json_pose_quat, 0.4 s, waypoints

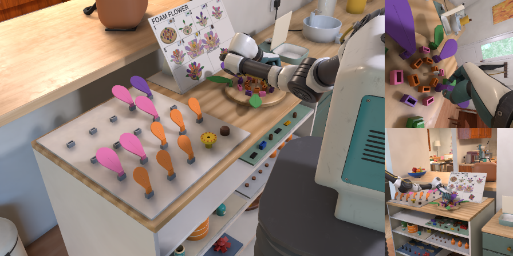R 314 -682 62, -47 -1 -88, -10 -99 7, 4, tips 16 32 124, 16 59 126, 7 45 63, -10 43 56, -22 42 51. Base. Camera 56 572 774, 34 -73 -59, -91 -41 -2
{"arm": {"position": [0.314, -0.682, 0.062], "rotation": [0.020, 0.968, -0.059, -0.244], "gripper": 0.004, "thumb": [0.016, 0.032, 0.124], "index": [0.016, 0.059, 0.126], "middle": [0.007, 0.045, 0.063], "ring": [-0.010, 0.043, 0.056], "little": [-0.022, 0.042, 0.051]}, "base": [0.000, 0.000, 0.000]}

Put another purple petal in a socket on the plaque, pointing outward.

{"arm": {"position": [0.314, -0.682, 0.052], "rotation": [0.028, 0.961, -0.065, -0.266], "gripper": 0.000, "thumb": [0.016, 0.040, 0.122], "index": [0.017, 0.050, 0.123], "little": [-0.021, 0.042, 0.051]}, "base": [0.000, 0.000, -0.002]}
